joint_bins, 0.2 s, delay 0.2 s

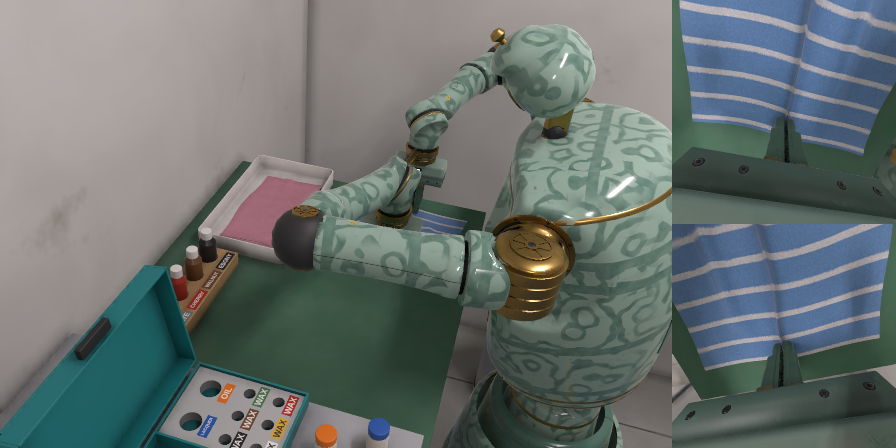R joints 105 59 -101 135 -125 93 -47, 393 -208 14, -1 7 -100, 100 9 0, 2. L joints 106 17 -101 122 -124 91 -6, 376 9 14, 2 -8 -100, -100 -8 -1, 2. Torso joints 194. Base. Camera 93 1003 869, 30 -75 -60, -91 -40 5

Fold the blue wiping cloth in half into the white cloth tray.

141 129 137 129 142 140 121 7 139 129 139 129 141 136 123 7 128 128 128 128
